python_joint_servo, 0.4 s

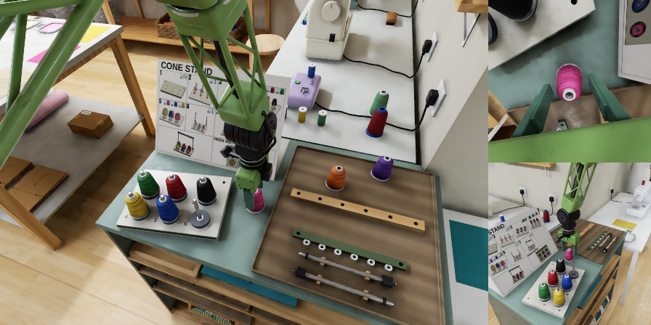R joints 3 57 104 0 19 -99, 855 -46 45, 0 0 -100, 100 10 0, 64. Torso joints 855. Camera 435 -260 683, 60 34 -73, 44 -90 -6
arm.servo_j([0.057, 1.002, 1.814, -0.006, 0.327, -1.719])
arm.gripper.move(0.064)
torso.move(0.855)

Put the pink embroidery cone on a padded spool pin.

arm.servo_j([0.057, 1.018, 1.813, -0.008, 0.310, -1.717])
